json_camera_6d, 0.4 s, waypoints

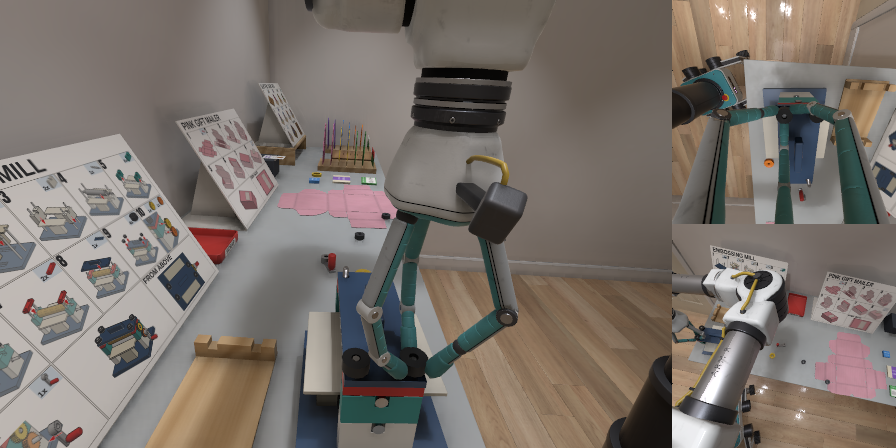R 71 121 309, -5 92 38, -87 -22 43, 19, tips 0 -15 198, 15 7 199, -13 8 199. Base. Camera 364, 5 -92 -38
{"arm": {"position": [0.071, 0.121, 0.309], "rotation": [-0.482, 0.312, -0.819, -0.875, -0.222, 0.431], "gripper": 0.019, "thumb": [0.000, -0.015, 0.198], "index": [0.015, 0.007, 0.199], "middle": [-0.013, 0.008, 0.199]}, "base": [0.000, 0.000, 0.000]}

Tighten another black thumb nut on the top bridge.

{"arm": {"position": [0.070, 0.121, 0.310], "rotation": [-0.999, -0.052, 0.003, 0.023, -0.377, 0.926], "gripper": 0.004, "thumb": [0.000, 0.006, 0.190], "index": [-0.015, -0.006, 0.186], "middle": [0.014, -0.010, 0.185]}, "base": [0.000, 0.000, 0.000]}
